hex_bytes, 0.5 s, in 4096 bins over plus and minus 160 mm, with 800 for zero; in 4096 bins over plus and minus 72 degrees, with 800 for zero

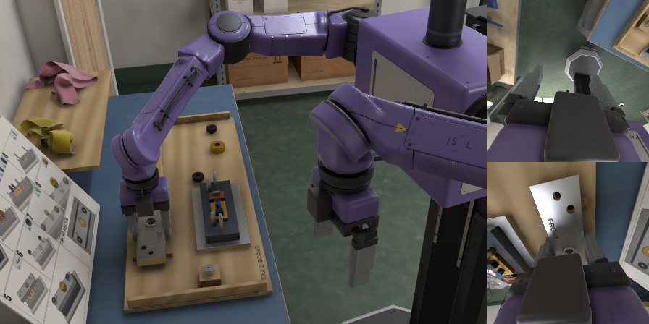R -233 804 920, 0 100 0, -99 0 -13, 56. L 107 568 593, 0 100 0, -35 0 94, 94. Base. Camera 837, -3 57 82, 100 5 0

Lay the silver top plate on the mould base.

7FA7F7717800800800835800800800800800800000800800800
